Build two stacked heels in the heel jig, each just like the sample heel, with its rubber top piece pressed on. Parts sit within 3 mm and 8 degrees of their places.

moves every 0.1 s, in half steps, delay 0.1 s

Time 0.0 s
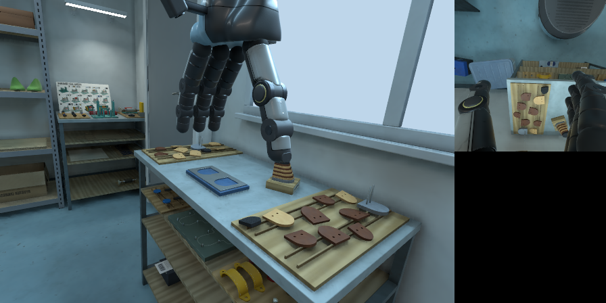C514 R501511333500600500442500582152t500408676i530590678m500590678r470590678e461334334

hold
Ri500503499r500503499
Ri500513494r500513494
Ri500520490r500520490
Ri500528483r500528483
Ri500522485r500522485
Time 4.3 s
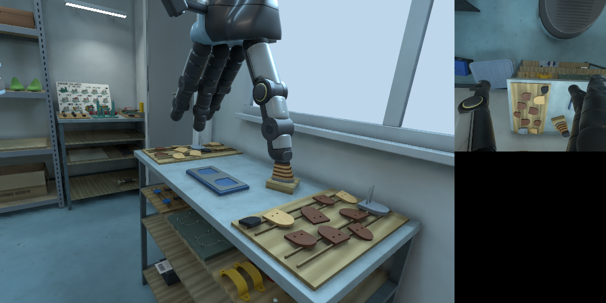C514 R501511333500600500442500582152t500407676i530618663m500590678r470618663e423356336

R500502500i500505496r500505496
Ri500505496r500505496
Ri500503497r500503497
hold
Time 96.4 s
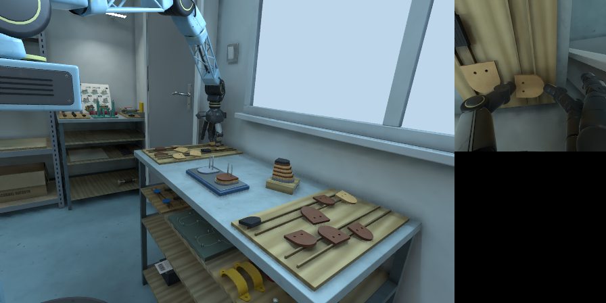C514 R487566561504600503457499590054t500460676i530602673m500537678r470602673e449427473

R520464474
R522458458
R517456440
R501458428500498500500
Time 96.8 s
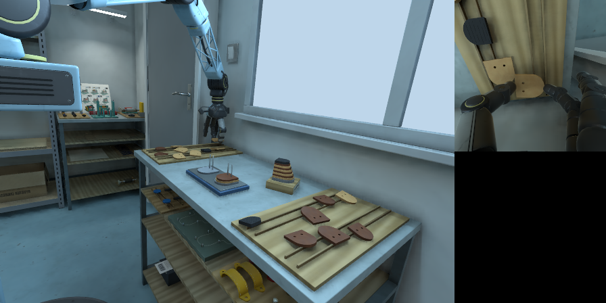C514 R491558554504600504456499590054t500460676i530597676m500537678r470597676e451419469

R481460424500496500500
R473466424498492501500
R478470421498484501500
R485474419498478501500
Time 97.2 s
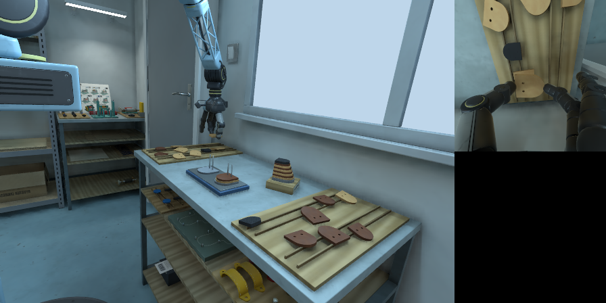C514 R487550537504600504452498588054t500460676i530597676m500537678r470597676e451402459

R487476418498476499500
R491482421498474499500
R500488423498470501500
R510494426499468502500
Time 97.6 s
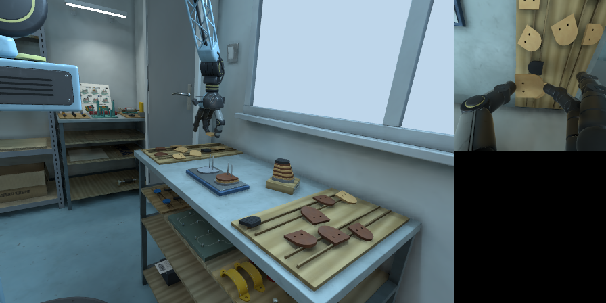C514 R485546519504600505436499577054t500460676i530597676m500537678r470597676e452390448

R515496430499468502500
R512496433498468501500
R512496433498468499500
R512498433500466500500
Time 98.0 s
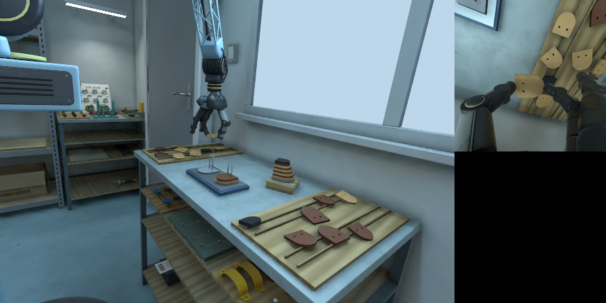C514 R488545504503600505419499558054t500460676i530597676m500537678r470597676e458384437

R512496433499466502500
R514496433499468502500
R514496435500468500500
R513496437500466500500
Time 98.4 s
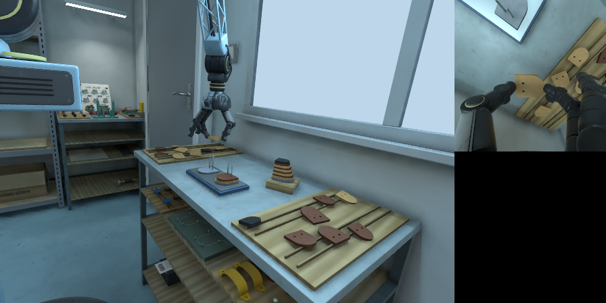C514 R491544489501600506406499535054t500460676i530597676m500537678r470597676e464381425

R511496439498466499500
R509496438500468500500
R507496438499468502500
R509498438499468502500
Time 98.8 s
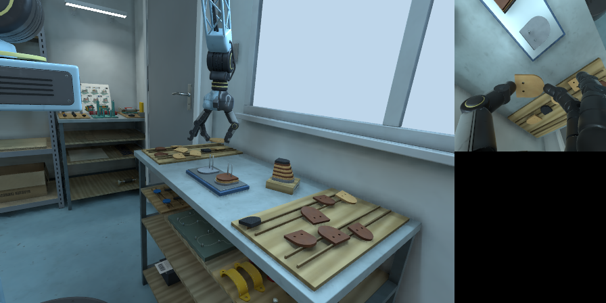C514 R493543476500600506401500510054t500460676i530597676m500537678r470597676e469378414

R511500439500468500500
R513498439500466500500
R515496440500466500500
R515498440500468500500
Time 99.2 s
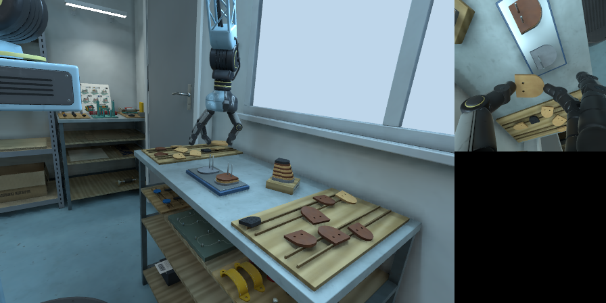C514 R495543462499600506401500484054t500460676i530597676m500537678r470597676e473376401

R511498439500468500500
R512496433500468500500e509494444
R518498426500472500500
R521502423499476502500
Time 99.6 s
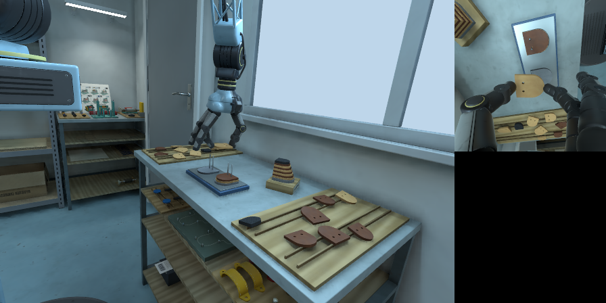C514 R498542448498600506408500460054t500460676i530597676m500537678r470597676e476375389

R522508419499478502500
R521514431500482500500
R513524452500488500500
R506528472498494499500
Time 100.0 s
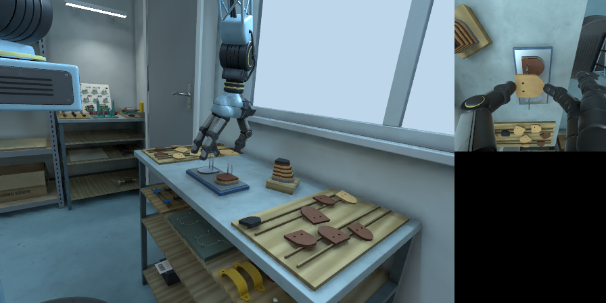C514 R503544432496600505415500447054t500460676i530597676m500537678r470597676e479376375

R504524487
R501514496
hold
hold
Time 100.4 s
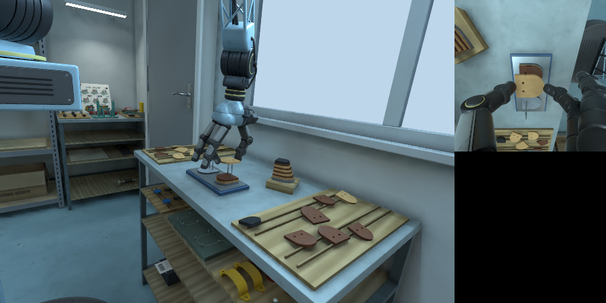C514 R503549430496600504416499445054t500460676i530597676m500537678r470597676e482379375

hold
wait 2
R498502501
R498504501
R498506499
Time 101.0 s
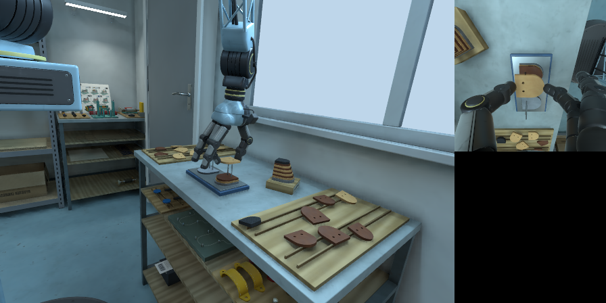C514 R503549430497600504416499446054t500460676i530597676m500537678r470597676e482379375

R498506499
R498506501
R498506501
hold
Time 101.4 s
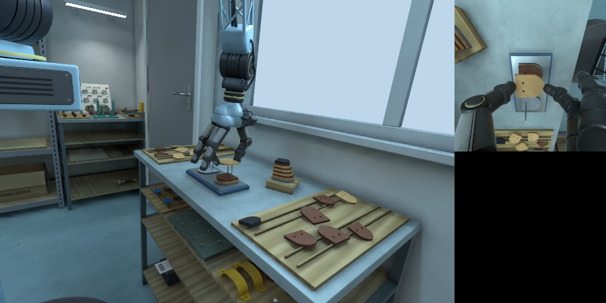C514 R503550430497600504416499445054t500460676i530597676m500537678r470597676e483380377

R501502498
hold
R500502500
R500504500
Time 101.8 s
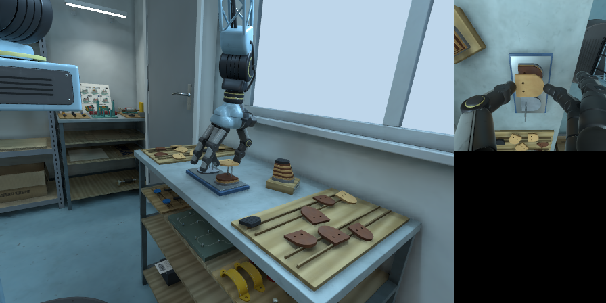C514 R503551430497600504416499446054t500460676i530597676m500537678r470597676e483380377

R500504500
R500504500
R498504499
R498508499
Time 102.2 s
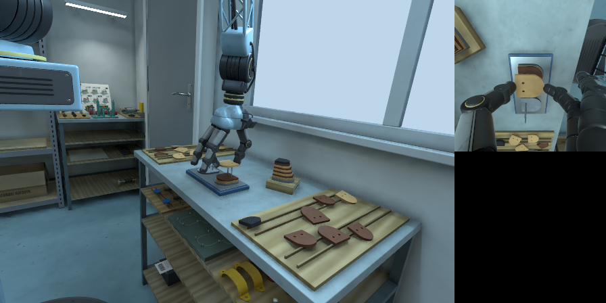C514 R503552430497600504416499446054t500460676i530597676m500537678r470597676e484380377

R500510500
R500508500
R500506500
R500504500
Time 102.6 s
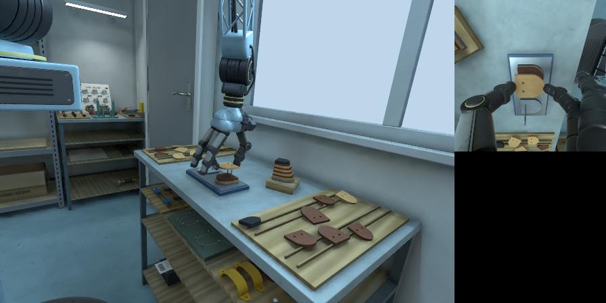C514 R503554430496600504416499445054t500460676i530597676m500537678r470597676e484382378

hold
hold
hold
R500502500
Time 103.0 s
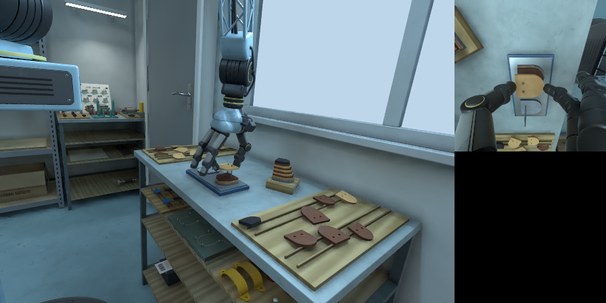C514 R503554430497600504416499446054t500460676i530597676m500537678r470597676e485382379

R502506501
R500510500
R498510499
R498510499
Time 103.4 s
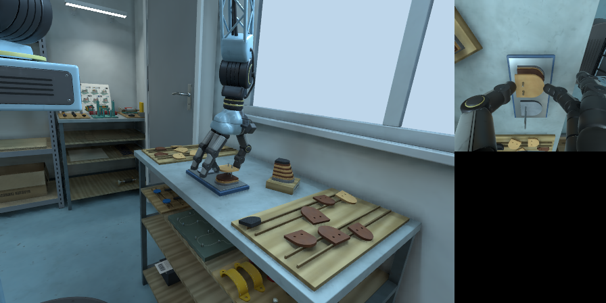C514 R503556430496600504416499446054t500460676i530597676m500537678r470597676e485383380

R500510500
R502510501
R500510500
R500510500
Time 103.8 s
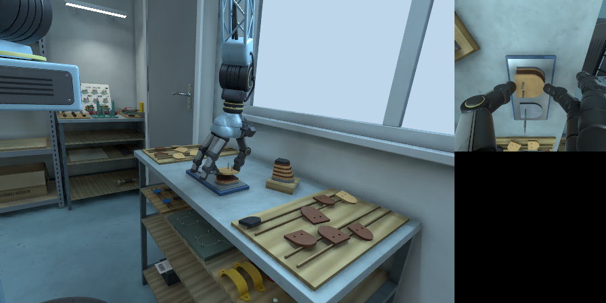C514 R503558430496600504416499446054t500460676i530597676m500537678r470597676e487384381

R500510500
R502510501
R502510501
R500508500
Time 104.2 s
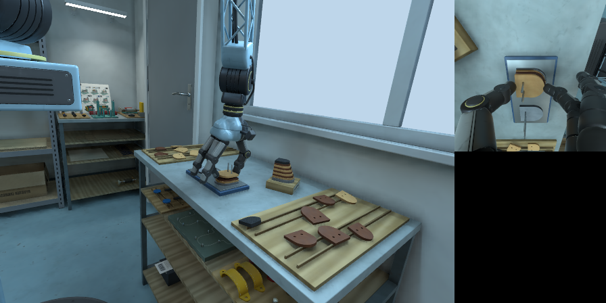C514 R503561430496600504416499445054t500460676i530597676m500537678r470597676e488386382

R500506500
R500504500
R500504500
R500500500
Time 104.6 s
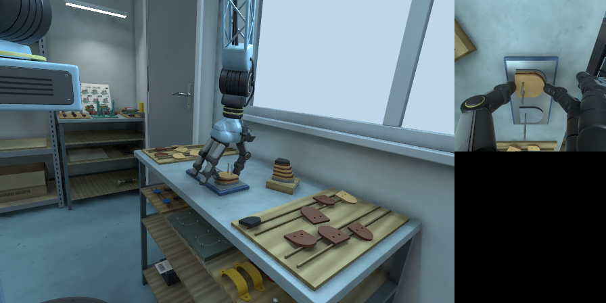C514 R503562430496600504416499446054t500460676i530597676m500537678r470597676e488387383

hold
R500500500
hold
hold
hold
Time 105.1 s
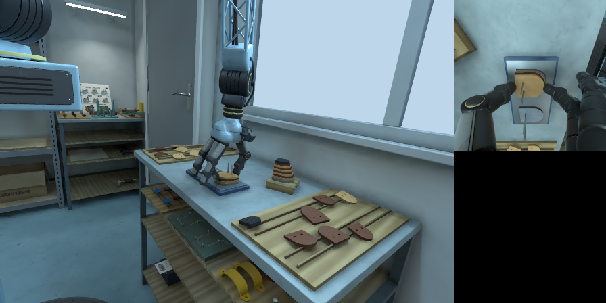C514 R503561430496600504416499446054t500460676i530597676m500537678r470597676e488387383

Rt500504499m500495499
Rt500499500m500499500
Rm500501500
Rt500499500
Rt500499500m500501500
Rt500499500m500501500
Rt500495500i500502499m500505500r500502499
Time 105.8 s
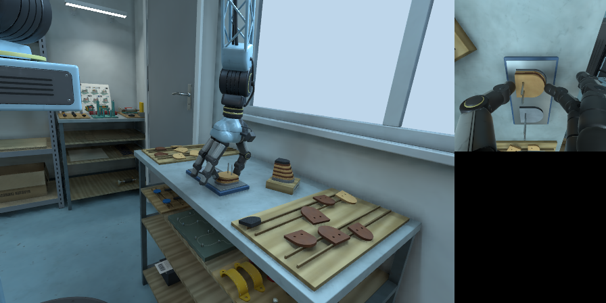C514 R503561430497600504416499446057t500458676i530597676m500538678r470597676e488387383

Rt500494500i500514492m500507500r500514492
Rt500496500i500517490m500505500r500520487
Ri500516490r500520487
Ri500513490r500514490
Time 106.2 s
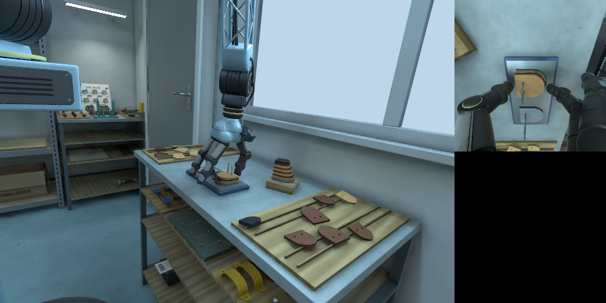C514 R503561430497600504416499446067t500454676i530608670m500544678r470608670e488387383

Ri500510491r500509493
Ri500508493r500505496
Ri500506495
Rr500502498
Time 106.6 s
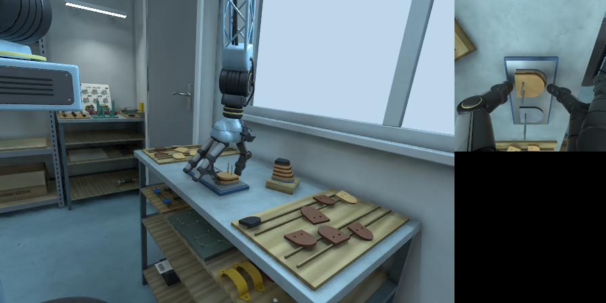C514 R503561430497600504416499446067t500454676i530621659m500544678r470623659e488387383

hold
hold
R500490500r500503497
R499476502
R499458504
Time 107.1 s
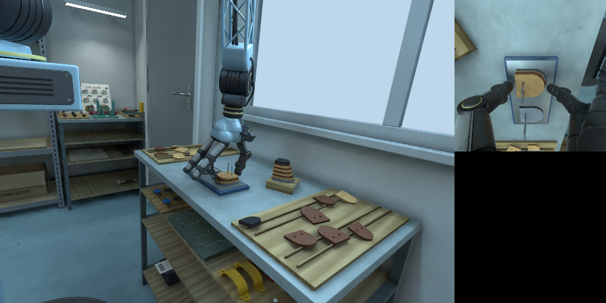C514 R503561430497600504416499445067t500454676i530625657m500544678r470622659e488386383

R497446510500498500500
R491446526
R483454545
R477470568498500499500
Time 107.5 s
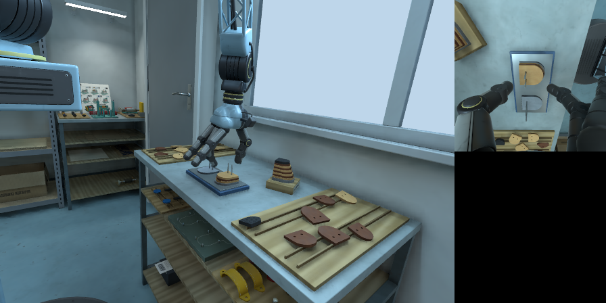C514 R502550433497600504417500445068t500454676i530625657m500544678r470622659e483380379

R475484584498498499500
R471490590498498499500
R468488587499498498500
R463490587499498498500
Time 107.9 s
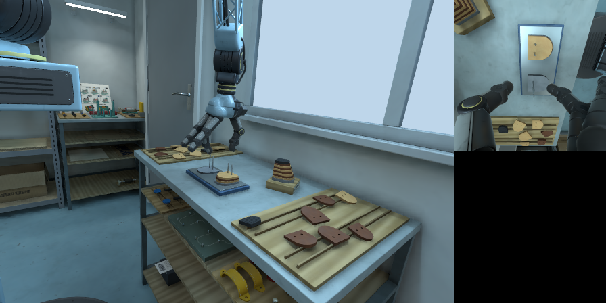C514 R497545450497600503417499444068t500454676i530625657m500544678r470622659e480378389

R462494591
R471500591498498499500
R479502590
R481504592498498499500
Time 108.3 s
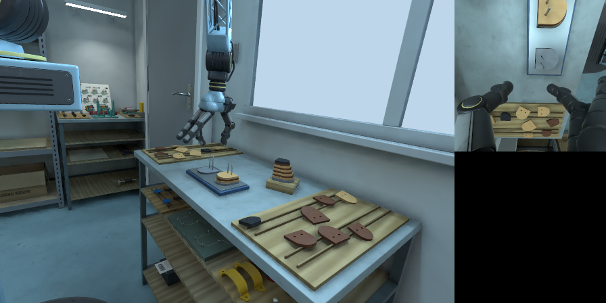C514 R489544469499600501418500443068t500454676i530625657m500544678r470622659e477380403

R481504592499498498500
R478502594
R480502594501498498500
R485504593
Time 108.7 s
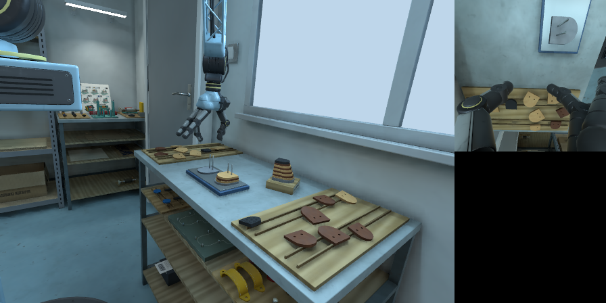C514 R485545490499600500418499442068t500454676i530625657m500544678r470622659e476386417

R488506590499498498500
R486506587
R489506586
R503514586501498498500
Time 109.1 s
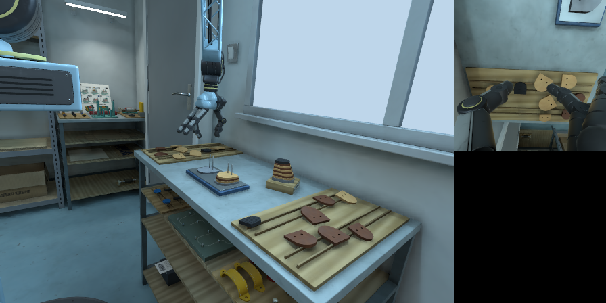C514 R481546510500600499419499441068t500454676i530625657m500544678r470622659e475394430

R520524586
R529530583
R536534574501500498500
R537538554
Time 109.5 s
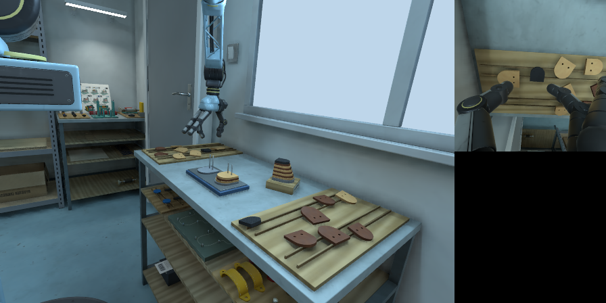C514 R485550529500600498420499441068t500454676i530625657m500544678r470622659e476407442

R532542536
R524536519
R514524508
R505510504
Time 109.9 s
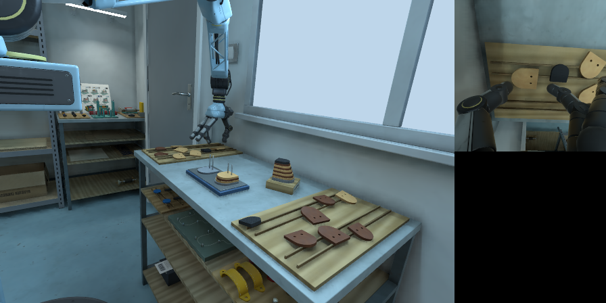C514 R491559538501600497420499440068t500454676i530625657m500544678r470622659e477419448

hold
hold
hold
R501502498
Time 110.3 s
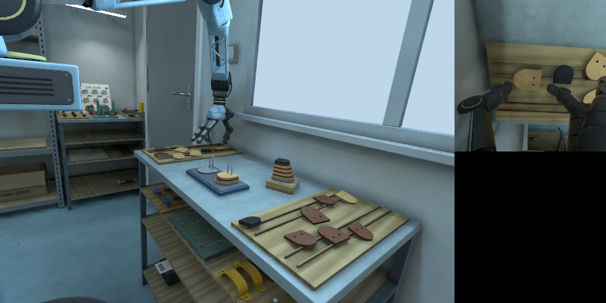C514 R492560538501600498420500440068t500454676i530625657m500544678r470622659e477420449

R502506501
R504508501
R503510503
R503510503
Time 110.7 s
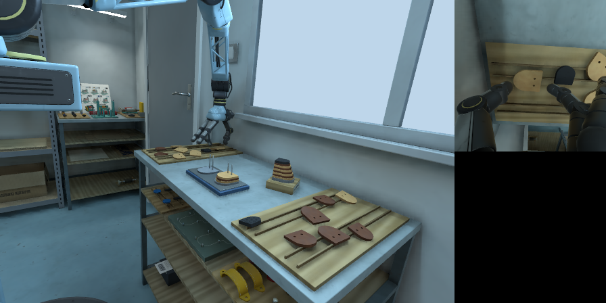C514 R492561538501600498420500440068t500454676i530625657m500544678r470622659e478421449

R503512503500502500500
R503512503
R502512501
R502510501
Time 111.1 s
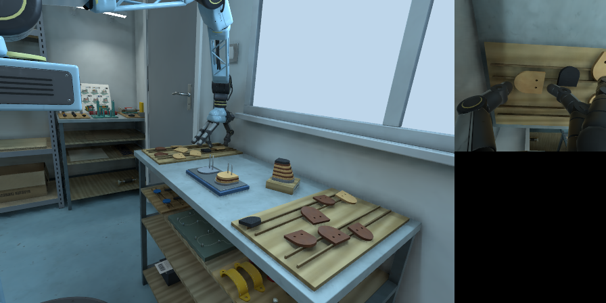C514 R493564539501600498419500441068t500454676i530625657m500544678r470622659e478424450

R502510501
R502510501
R500510500
R499508502
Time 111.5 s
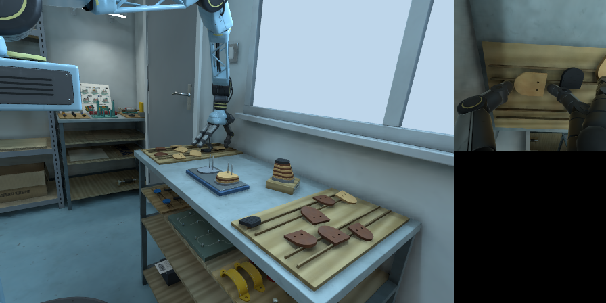C514 R493566539501600498419500441068t500454676i530625657m500544678r470622659e478426451

R500500500m500499500
hold
hold
hold
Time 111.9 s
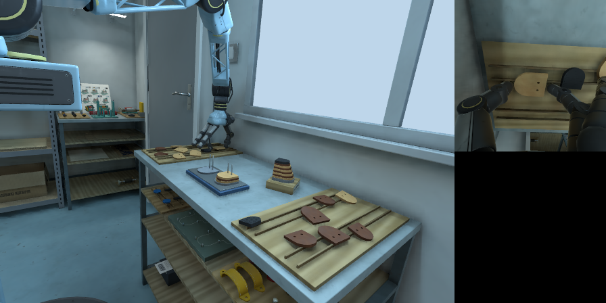C514 R493567539501600498419500441067t500454676i530625657m500544678r470622659e478426451

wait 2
Rt500502500m500498500r500502498
Rt500505500m500495500
hold
Rt500505500m500495500r500503497
Rt500501500m500499500
Rt500504499i500497502m500494499r500502498
Rt500506499i500493506m500490499r500498502
Rt500507499i500493506m500489498r500494505
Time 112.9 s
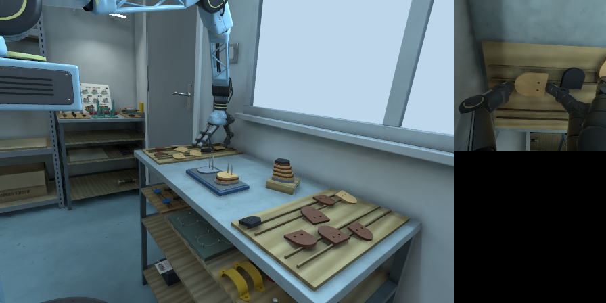C514 R493567539501600498419500441061t500457676i530624657m500541678r470621661e478426451

Rt500507499i500492506m500489498r500492506
Rt500508499i500492506m500489498r500492506
Ri500492506r500494504
Ri500492505r500494504
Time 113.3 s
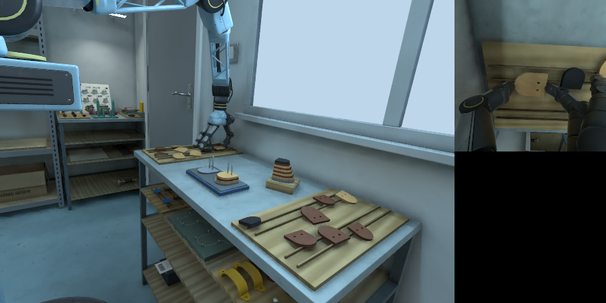C514 R493567539501600498419500441059t500457676i530615665m500540678r470613667e478426451

Ri500492505r500495503
Ri500492505r500494503
Ri500492505r500495503
Ri500492505r500495503
